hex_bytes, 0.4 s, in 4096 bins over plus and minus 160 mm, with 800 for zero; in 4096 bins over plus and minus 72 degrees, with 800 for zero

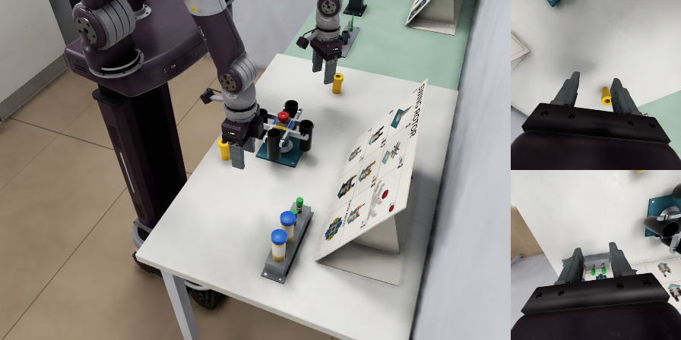R -48 733 742, 0 100 0, 40 0 92, 48. L 178 787 1134, -1 100 -1, -40 1 91, 58. Base. Camera 920, -2 73 69, 100 3 0

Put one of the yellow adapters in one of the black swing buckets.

8008047FF8008008007D7443A2598E8007F7865622800800800
